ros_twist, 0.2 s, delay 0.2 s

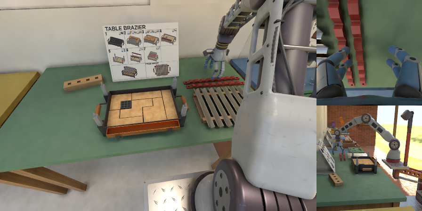R 922 -238 47, 0 0 -100, 100 0 0, 90, tips 18 -53 147, 18 53 147, -18 53 147, -18 -53 147. Base. Camera 308 179 503, 65 -9 -76, -14 -99 0

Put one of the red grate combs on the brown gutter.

twist: {linear: {x: 0.000, y: 0.000, z: -0.026}, angular: {x: 0.00, y: 0.00, z: 0.00}}
gripper: {position: 0.090}
thumb: {thumb_x: 0.000, thumb_y: 0.000, thumb_z: 0.000}
index: {index_x: 0.000, index_y: 0.000, index_z: 0.000}
middle: {middle_x: 0.000, middle_y: 0.000, middle_z: 0.000}
ring: {ring_x: 0.000, ring_y: 0.000, ring_z: 0.000}
cmd_vel: {linear: {x: 0.000, y: 0.000}, angular: {z: 0.00}}
